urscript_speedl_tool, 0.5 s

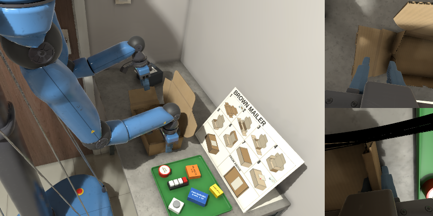R 105 904 750, 5 100 2, 37 0 -93, 13. L -15 767 1021, 21 98 2, 37 -6 -93, 36. Base. Camera 1726, 6 66 75, 100 -9 0

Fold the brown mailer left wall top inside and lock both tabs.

speedl(in_tool([0.000, 0.000, 0.000, 0.00, 0.00, 0.00]), a=5) # right
rq_move(255) # right
speedl(in_tool([0.000, 0.000, 0.000, 0.00, 0.00, 0.00]), a=5) # left
rq_move(158) # left
set_base([0.002, -0.001, 0.000])
